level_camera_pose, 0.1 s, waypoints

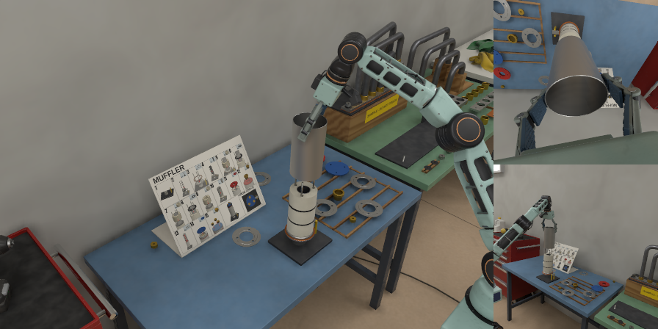R 187 663 1162, -31 94 16, -45 0 -89, 102. Base. Camera 1144, 0 57 82, 100 0 0
R547666540469594516455500411102 B500500500

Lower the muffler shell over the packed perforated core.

R547665541469594515456500410096
